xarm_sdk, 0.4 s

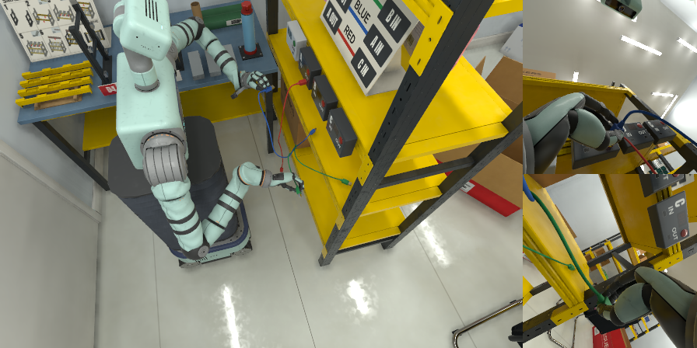R 431 -246 847, 50 -36 -78, 83 -5 56, 9, tips 14 30 103, 18 51 105, 4 53 105. L 407 116 1013, 47 -88 -5, -3 4 -100, 9, tips 15 -30 104, 18 -52 105, 3 -51 105. Base. Camera 229 -717 1829, 8 50 -86, 97 -23 -5
right.set_servo_cartesian([430.7, -246.0, 847.3, 144.6, 16.1, 75.5])
right.set_gripper_position(95)
right.move_thumb(14.2, 30.4, 103.1)
right.move_index(18.1, 51.4, 104.8)
right.move_middle(4.1, 52.7, 104.7)
left.set_servo_cartesian([407.0, 116.1, 1013.0, -92.8, -0.6, -152.1])
left.set_gripper_position(97)
left.move_thumb(14.7, -29.9, 103.9)
left.move_index(18.5, -51.8, 105.4)
left.move_middle(3.2, -51.5, 104.9)
base.move(0.0, 0.0, 0.0)

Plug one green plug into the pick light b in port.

right.set_servo_cartesian([430.7, -246.3, 847.3, 144.7, 16.1, 75.5])
right.set_gripper_position(0)
right.move_thumb(15.7, 45.3, 97.2)
right.move_index(17.2, 39.6, 100.6)
right.move_middle(3.7, 48.6, 102.9)
left.set_servo_cartesian([433.1, 131.9, 1049.1, -88.3, 0.6, -160.3])
left.set_gripper_position(0)
left.move_thumb(15.1, -41.2, 99.8)
left.move_index(17.8, -44.7, 103.2)
left.move_middle(3.3, -48.0, 103.6)
base.move(-0.1, 0.2, 0.0)
